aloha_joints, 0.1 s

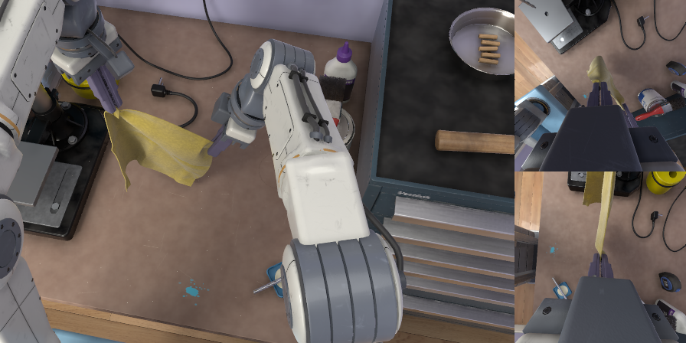R joints -19 17 94 27 63 -82, 675 53 208, 0 43 -90, 100 0 0, 2. L joints 3 12 78 0 90 61, 672 203 302, 0 0 -100, 90 -45 0, 2. Torso joints 556. Camera 294 -100 924, 44 10 -89, 19 -98 -1
[0.046, 0.205, 1.369, 0.001, 1.571, 1.063, 0.03, -0.327, 0.304, 1.633, 0.471, 1.102, -1.437, 0.03, 0.556]

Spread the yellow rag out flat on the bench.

[0.048, 0.221, 1.364, 0.000, 1.552, 0.887, 0.05, -0.333, 0.319, 1.562, 0.406, 1.158, -1.382, 0.04, 0.556]
